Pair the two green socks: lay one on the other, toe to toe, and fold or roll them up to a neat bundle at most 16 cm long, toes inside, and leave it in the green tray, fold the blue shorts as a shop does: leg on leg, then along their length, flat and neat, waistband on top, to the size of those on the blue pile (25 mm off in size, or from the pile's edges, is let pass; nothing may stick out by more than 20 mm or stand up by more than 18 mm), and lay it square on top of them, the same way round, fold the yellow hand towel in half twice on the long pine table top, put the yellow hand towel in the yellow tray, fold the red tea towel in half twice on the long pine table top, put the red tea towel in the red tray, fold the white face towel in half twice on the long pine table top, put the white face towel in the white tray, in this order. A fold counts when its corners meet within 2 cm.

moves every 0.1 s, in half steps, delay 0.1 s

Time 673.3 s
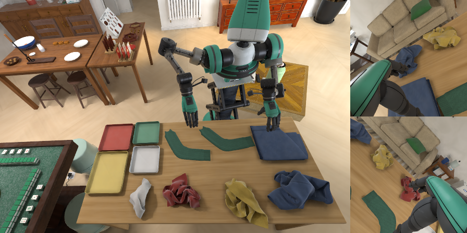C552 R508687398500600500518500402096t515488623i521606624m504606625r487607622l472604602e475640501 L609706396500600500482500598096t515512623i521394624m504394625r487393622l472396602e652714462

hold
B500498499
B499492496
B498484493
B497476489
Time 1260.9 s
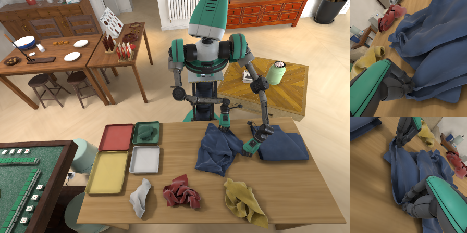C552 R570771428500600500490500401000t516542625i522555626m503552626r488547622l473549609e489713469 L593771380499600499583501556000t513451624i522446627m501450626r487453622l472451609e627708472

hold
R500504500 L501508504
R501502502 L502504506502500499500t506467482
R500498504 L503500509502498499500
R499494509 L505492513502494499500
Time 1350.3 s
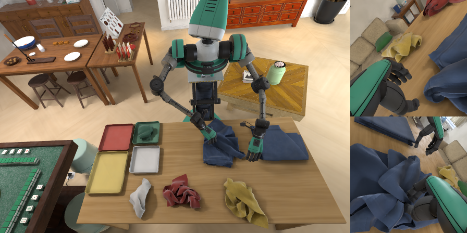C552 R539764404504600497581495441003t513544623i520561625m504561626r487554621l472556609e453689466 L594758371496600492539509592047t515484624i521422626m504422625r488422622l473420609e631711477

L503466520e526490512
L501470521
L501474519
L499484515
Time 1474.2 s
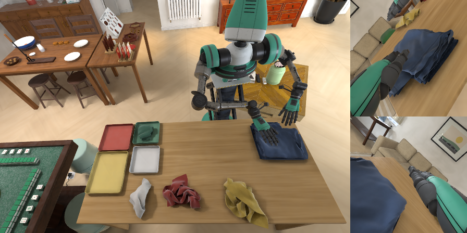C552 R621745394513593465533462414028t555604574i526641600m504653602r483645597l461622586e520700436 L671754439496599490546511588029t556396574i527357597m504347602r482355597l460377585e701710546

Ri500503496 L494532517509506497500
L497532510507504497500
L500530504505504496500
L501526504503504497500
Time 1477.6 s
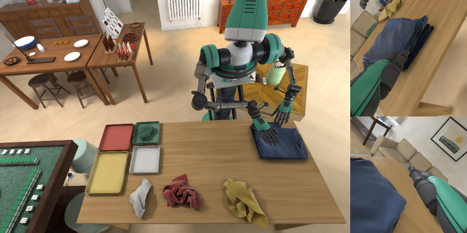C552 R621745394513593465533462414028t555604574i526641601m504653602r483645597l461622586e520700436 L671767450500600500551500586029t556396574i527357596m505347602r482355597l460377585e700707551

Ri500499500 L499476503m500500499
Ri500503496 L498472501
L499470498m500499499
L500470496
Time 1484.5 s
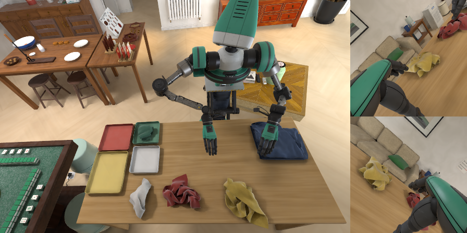C552 R535732373502593462506462408096t515487623i521604625m504606625r487607622l472604602e459685459 L603727369488597477543526586096t515512623i521394624m504394625r487393621l472395602e666723461

hold
hold
hold
hold
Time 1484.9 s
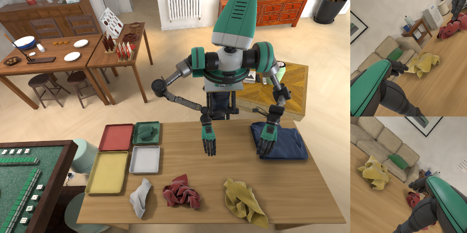C552 R534732373503593462506462408096t515487623i521604625m504606625r487607622l472604602e459685458 L602727369489597477543526586096t515512623i521394624m504394625r487393621l472395602e665723461

hold
R501502491498498501500t500502501i500498501m500498500r500498500l500499501 L497502493t500497501i500506501m500503500r500503500l500502501
R506506481497496499500t500508502i500493501m500492500r500492500l501495503 L497502486498500501500t500491501i500512501m500508500r500508500l501506503
R512512463493494498500t500512501i500489500m500488500r500488500l501491504 L495504474t500487501i500515501m500512500r500512500l501509504
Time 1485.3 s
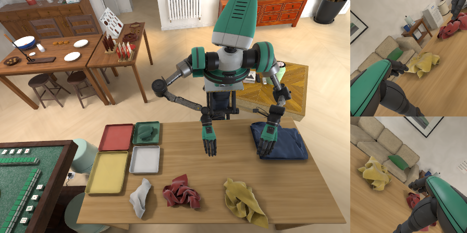C552 R535733372503592462507462408096t515488623i521603625m504605625r487606622l472604603e459685458 L602728368488597477543526586096t515511623i521398625m504395625r487394622l472396603e665723461

R518518446490490497500t500513501i500489500m500488500r500488500l500490505 L490508463496500501500t500489500i500513500m500512500r500512500
R523524430489486498500t500510500i500491499m500488500r500488500l500492504 L487514449494498502500t499488500i500513500m500512500r500512500l500504502
R526528416484484497500i500489500m500488500r500488500l500493503 L484516440494498502500t499487500i500512500m500512500r500512500l500506503
R528528410482484496500t500503498i500489500m500488500r500488500l500490502e545526462 L483516436494500502500t500486500i500510500m500512500r500512500l500511503
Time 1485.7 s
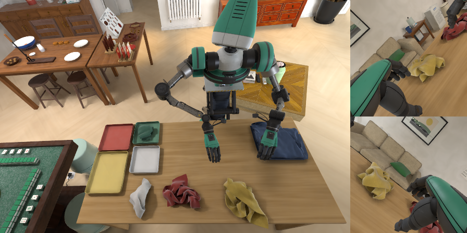C552 R539737359508589456514455412071t515503626i521589625m504590625r488590622l472593608e463688454 L600730359487596474542529586068t515496624i521415625m504410625r487410622l472404606e662723457

R530528414483484496500t500508499i500489500m500488500r500489500l500487501e548526463 L483516438493500503500t500489500i500505500m500512500r500512500l500512502
R527522424486486497500t500511500i500495500m500495500r500495500e546526468 L488514445493498503500t501498500m500501500r500506500l500512501
R522522438489488498500t500507500i500499500r500496500l500498499e542528476 L491510452494498502500t501489498i500508499m500502499r500504500
R514512456490492497500t500507500i500495499m500497499l500499500e531522486 L492506467t500498500i500501500m500502500l500502500
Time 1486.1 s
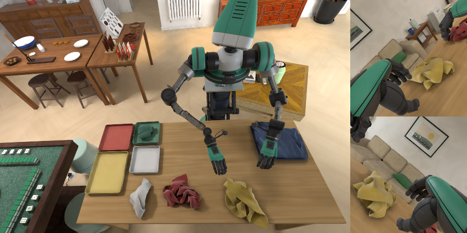C552 R545742341515584448522446419051t515512624i521577625m504578626r488579622l472579609e473694446 L597733346486595471541533585049t515485624i521423625m504420625r487422622l472419609e655722451

R507506474493496498500t500501500i500499500m500498500e521516492 L493502481t500492499i500504500m500505500l500501500
R502504489t500501500i500499500m500499500e509508497 L497500493498500501500t499503501i500497501m500503501l500501500
R501500497497500499500t501512499i500495500m500497500 Li500498500m500501500
Rt500502500i500501500m499500500
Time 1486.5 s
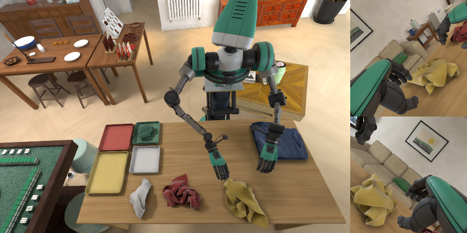C552 R547744336517582446524443422047t515515624i521576625m504577625r488577622l472579610e478697443 L596734342485594469541534585040t515480624i521425626m504424625r487423622l472421609e652721448

Rt500506500i500498500m500498500 Lt500502500
Rt499496500i500503500m500501500
hold
hold
R498498501
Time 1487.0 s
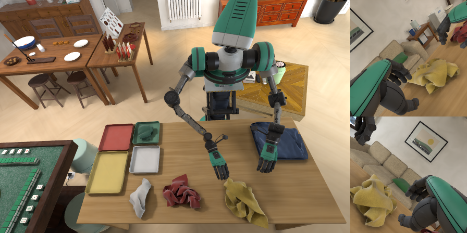C552 R547744336517582445524442422043t515518624i521576625m504576625r488577622l472579610e478697443 L596734342485594469541534585044t515483624i521424625m504424625r487423622l472421609e652721448

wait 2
R500500500
hold
R503502501t500501500r500496500l500496500 L505498502
R510504503500502500500t501508500i500496500m500498500 L514498508
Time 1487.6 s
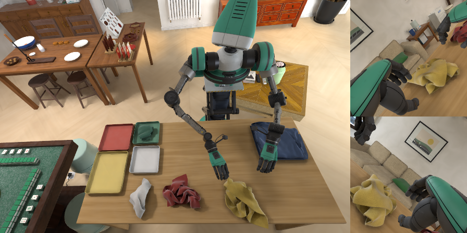C552 R546744336517582445524442422044t515517624i521576625m504576625r488577622l472579610e478697443 L596734342485594469541534585044t515483624i521424625m504424625r487423622l472421609e652721448

R521512505500506500500t500502500i500498500r500498500l500500499 L531498514502500499500
R535520508500508500500t500506500i500497500r500498500l500499500 L548496520506500498500
R548528508500512500500t501515497i500492499m500495499r500499500 L561494526507500497500
R551534506500514500500t500501500i500499500m500499500 L569494530507500497500
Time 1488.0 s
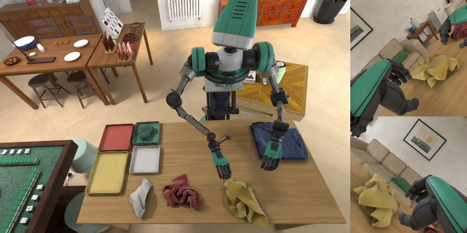C552 R552747337515582445520443421036t515522624i521573625m504574625r488574622l472576609e481700443 L603733346486595471541532585044t515483624i521424625m504424625r487423622l472421609e656721451

R551536506500514500500t500496500m500499500e553528489 L566496529507500497500
R545536507500514500500t499491502 L558496523507500497500
R537534503498512501500 L540496517
R527536498500510500500 L521500509
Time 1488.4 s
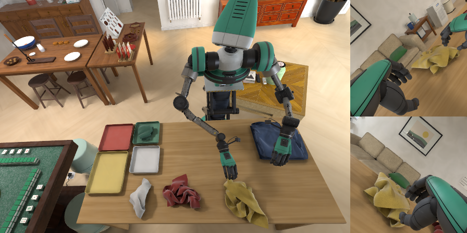C552 R562755338509582444512443419035t515522624i521572625m504573625r488573622l472575610e492706441 L617732351488596476542527587044t515483624i521424625m504424625r487423622l472421609e666719456

R519536493500510500500 L508500504
R514538491500508500500
R512532487500506500500
R510524486
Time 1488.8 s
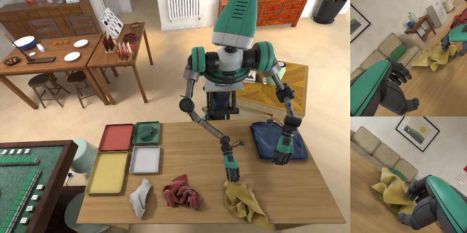C552 R565763336506582443507443418036t515521625i521572625m504573625r488573622l472575610e501711440 L618733352488596476542526587044t515483624i521424625m504424625r487423622l472421609e668719457

R506514483498502501500
R504508482
R501502480
R500500483
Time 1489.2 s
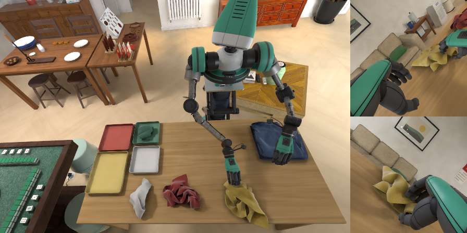C552 R567766332505582443506442418036t515521625i521572625m504573625r488573622l472575610e508712439 L618733352488596476542526587044t515483624i521424625m504424625r487423622l472421609e667719457

R499500485 L500498500
R501500491
R500498496
hold
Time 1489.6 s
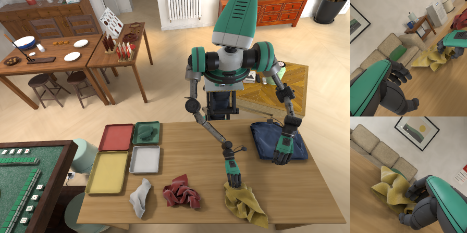C552 R567766330505582442506442419036t515521625i521572625m504573625r488573622l472575610e511711438 L618732352488596476542526587044t515483624i521424625m504424625r487423622l472421609e667718457

R500500500
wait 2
Rt500507499i500496500m500496500r500495500l500496500
hold
Rt500506500i500496500m500496500r500495500l500496500
